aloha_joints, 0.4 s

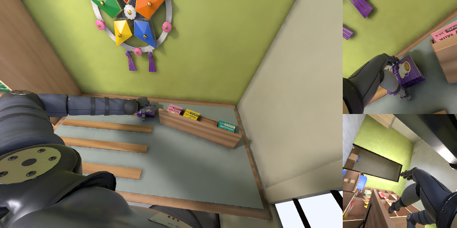R joints -1 14 -87 87 128 -44 155, -10 203 -26, 7 100 -1, -94 7 33, 96, tips 15 -12 123, 21 106 124, 4 106 125, -13 107 122, -28 104 102. L joints 62 74 -92 110 17 -53 90, 526 405 35, 18 7 -98, -92 -34 -19, 96, tips 15 14 122, 21 -109 123, 4 -108 125, -13 -109 120, -28 -106 101. Torso joints 734. Base. Head 26 49. Camera 120 34 603, 60 29 -75, 44 -90 0
[1.074, 1.294, -1.608, 1.927, 0.290, -0.921, 1.579, 1.00, 0.015, 0.014, 0.122, 0.021, -0.109, 0.123, 0.004, -0.108, 0.125, -0.013, -0.109, 0.120, -0.028, -0.106, 0.101, -0.016, 0.250, -1.522, 1.511, 2.236, -0.773, 2.709, 1.00, 0.015, -0.012, 0.123, 0.021, 0.106, 0.124, 0.004, 0.106, 0.125, -0.013, 0.107, 0.122, -0.028, 0.104, 0.102, 0.734, 0.000, 0.000, 0.000, 0.450, 0.849]

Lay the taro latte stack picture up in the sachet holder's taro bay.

[1.070, 1.294, -1.607, 1.928, 0.279, -0.920, 1.589, 0.88, 0.015, 0.001, 0.124, 0.021, -0.094, 0.126, 0.004, -0.095, 0.126, -0.013, -0.097, 0.121, -0.028, -0.098, 0.106, -0.016, 0.250, -1.522, 1.510, 2.236, -0.773, 2.709, 1.00, 0.015, -0.012, 0.123, 0.021, 0.106, 0.124, 0.004, 0.106, 0.125, -0.013, 0.107, 0.122, -0.028, 0.104, 0.102, 0.734, 0.000, 0.000, 0.000, 0.450, 0.849]
